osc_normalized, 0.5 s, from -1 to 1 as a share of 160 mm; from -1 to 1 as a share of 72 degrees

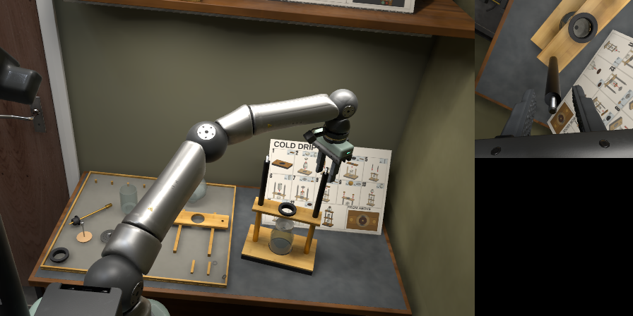R 489 -483 1133, 0 0 -100, 81 58 0, 40. Base. Camera -553 -210 1910, 81 -2 -59, 4 -100 8

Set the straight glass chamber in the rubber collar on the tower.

[0.008, 0.199, 0.311, -0.002, 0.001, 0.243, 0.19, 0.000, 0.000, 0.000]
